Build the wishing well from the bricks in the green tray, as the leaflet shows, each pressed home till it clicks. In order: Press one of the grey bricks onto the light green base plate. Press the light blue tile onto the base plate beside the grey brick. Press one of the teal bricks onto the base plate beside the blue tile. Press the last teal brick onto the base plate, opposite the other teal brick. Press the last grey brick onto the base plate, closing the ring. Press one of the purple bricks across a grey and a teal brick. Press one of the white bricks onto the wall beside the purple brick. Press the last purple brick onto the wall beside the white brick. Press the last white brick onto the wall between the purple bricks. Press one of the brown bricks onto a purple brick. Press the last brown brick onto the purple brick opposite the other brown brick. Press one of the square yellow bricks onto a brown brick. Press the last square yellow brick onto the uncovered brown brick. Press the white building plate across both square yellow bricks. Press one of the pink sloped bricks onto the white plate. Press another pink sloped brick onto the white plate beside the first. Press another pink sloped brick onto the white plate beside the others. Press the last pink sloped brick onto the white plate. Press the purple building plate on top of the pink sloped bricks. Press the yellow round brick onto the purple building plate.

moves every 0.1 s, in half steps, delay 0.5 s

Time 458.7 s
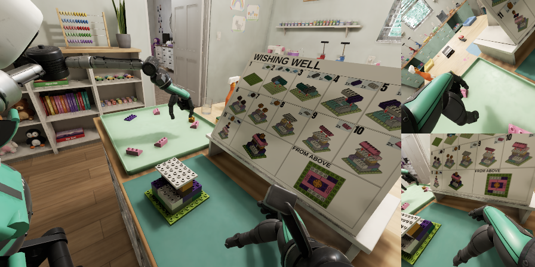C528 R529581303451572550571500570096t515488623i521606624m504606625r487607622l472604602e492532191 L484573419500600499407500464038t515490624i515416625m506457575r490460566l479461560e377524403

L517512525502462499500e541492491
L517510525500462500500e545496490
L518512526501460502500
L519512528503460500500
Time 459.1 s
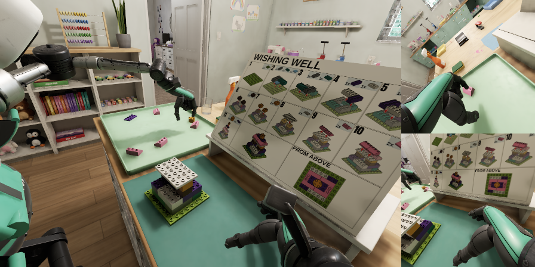C528 R529581303451572549571500570096t515488623i521606624m504606625r487607622l472604602e492532191 L488576425500600500421500438038t515490624i515416625m506457575r490460566l479461560e384523402

L517512528502462499500
L515520526500468500500
L515530526500474500500
L510536520501484502500
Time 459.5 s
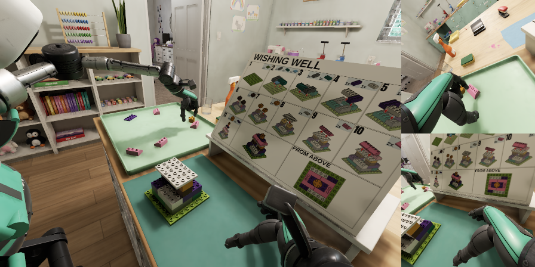C528 R528582303451572549571501570096t515488623i521606624m504606625r487607622l472604602e492533191 L493580431500600499445500417038t515490624i515416625m506457575r490460566l479461560e395523400

L507536512501492502500
L502526506
L500516500502500499500
L499508498
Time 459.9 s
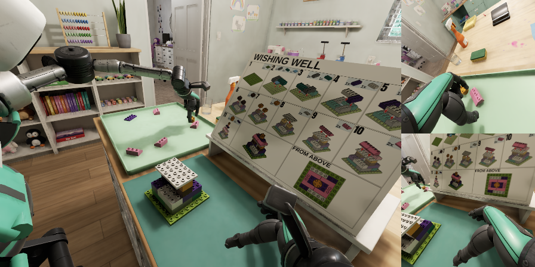C528 R529581303451572549571500570096t515488623i521606624m504606625r487607622l472604602e492533191 L496583437500600500468500405038t515490624i515416625m506457575r490460566l479461560e405526397

hold
hold
hold
hold
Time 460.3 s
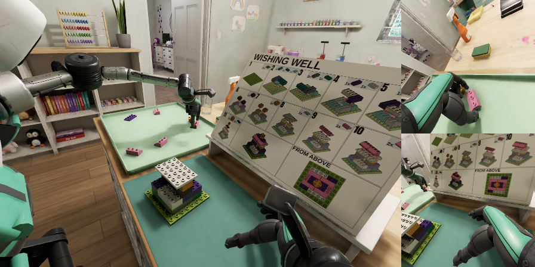C528 R529582303451572549571501570096t515488623i521606624m504606625r487607622l472604602e492533191 L498590439499600500474500403038t515490624i515416625m506457575r490460566l479461560e408529396

hold
L500496500
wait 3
L500500500500498500500t500494500i500505500
L500502500
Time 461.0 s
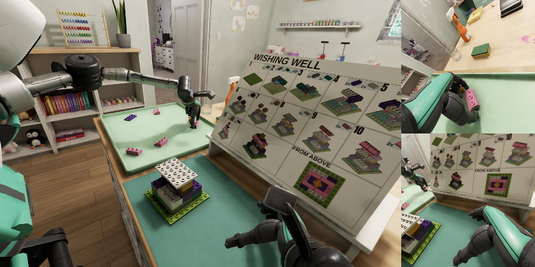C528 R529581303451572549571500570096t515488623i521606624m504606625r487607622l472604602e492533191 L498591439500600500474500404038t515490624i515416625m506457575r490460566l479461560e408529396

Li500505500
Lt500496500i500505500
Lt500497500i500505500
Lt500497500i500505500
Lt500498500i500502500m500500499
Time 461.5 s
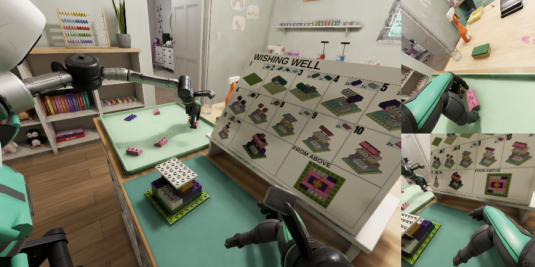C528 R529581303451572549571500570096t515488623i521606624m504606625r487607622l472604602e492533191 L498591439500600500474500403037t515489624i515417625m506457575r490460566l479461560e408529396

Lt501492499i501507499m500500498r500500498l500500498
Lt501487498i501512498m500500497r500500497
Lt501486498i501514498m500500497l501500497
Lt501485497i501515497m500500497r500500497
Lm500500497r500500497l501499497
Lm500500497
Lt501485498m500500497r500500497l500500498
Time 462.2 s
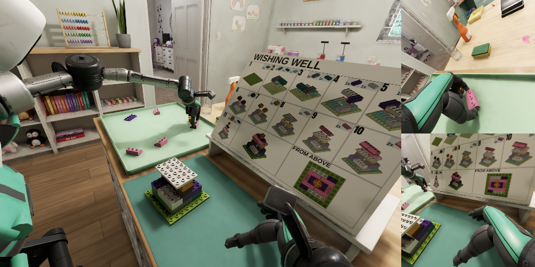C528 R529581303451572549571500570096t515488623i521606624m504606625r487607622l472604602e492533191 L498591439500600500475500403027t515483624i515424625m506457573r490460565l479461559e408529396

Lm500500497l500500498
L499494498m500500497r500499497l500500498
L499490498
L500484500m500500497l500499498e500486497
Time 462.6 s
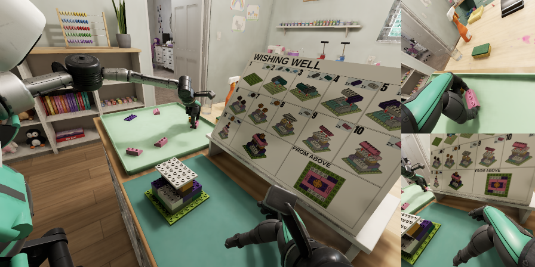C528 R529581303451572549571500570096t515488623i521606624m504606625r487607622l472604602e492533191 L498591439500600500475500403026t515482624i515425625m506457569r490460561l479460555e408529396

L500478500
L500472500m500499498r499499499
L500474500
L498484501
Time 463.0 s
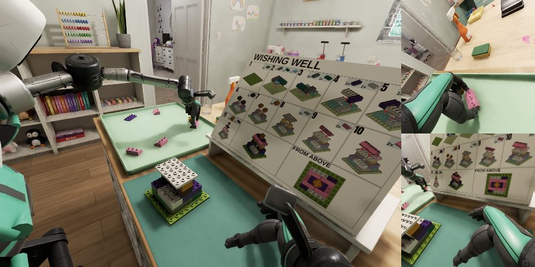C528 R529581303451572549571500570096t515488623i521606624m504606625r487607622l472604602e492533191 L498590439500600501475500403026t515482624i515425625m506457565r490459558l479460553e408529396

Lm500499500r500499499l500499499
L500498500
hold
L499498498
